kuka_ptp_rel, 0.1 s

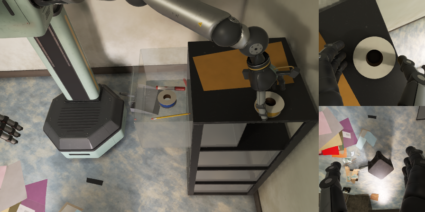R joints 121 -8 -116 71 -71 38 78, 554 78 938, 0 0 -100, 0 100 0, 126, tips 0 -75 145, 23 74 147, 0 74 147, -23 74 147. L joints -56 119 -8 32 -32 42 -119, 434 939 908, 17 40 -90, 89 -45 -3, 107, tips 0 64 145, 23 -62 147, 0 -61 147, -23 -61 147. Torso joints 609. Camera 897 646 1560, -57 -7 -82, -2 100 -8

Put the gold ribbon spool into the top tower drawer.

L: GRIP(93.5)
L: SET_thumb({thumb_x 0.0, thumb_y -4.0, thumb_z 0.0})
L: SET_index({index_x 0.0, index_y 4.0, index_z 0.0})
L: SET_middle({middle_x 0.0, middle_y 3.0, middle_z 0.0})
L: SET_ring({ring_x 0.0, ring_y 4.0, ring_z 0.0})
